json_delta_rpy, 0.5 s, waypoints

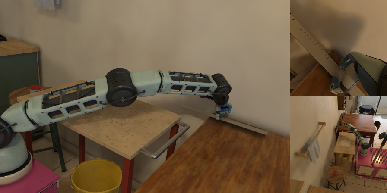R 962 -687 814, -1 -14 -99, 100 0 -1, 19, tips 14 17 91, 14 60 92, 5 37 54, -8 34 49, -18 34 45. Camera -99 -902 1304, 79 48 -38, 55 -83 10

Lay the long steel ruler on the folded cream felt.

{"arm": {"position": {"x": -22.6, "y": 50.6, "z": 60.0}, "rotation": {"roll": -0.2, "pitch": -0.5, "yaw": -3.0}, "grip": 0.05, "thumb": {"thumb_x": 0.6, "thumb_y": 11.1, "thumb_z": -4.1}, "index": {"index_x": 1.7, "index_y": -11.8, "index_z": -5.0}, "middle": {"middle_x": 0.0, "middle_y": 1.8, "middle_z": -1.9}, "ring": {"ring_x": -0.1, "ring_y": 0.5, "ring_z": -1.5}, "little": {"little_x": -0.5, "little_y": 1.4, "little_z": -2.3}}}
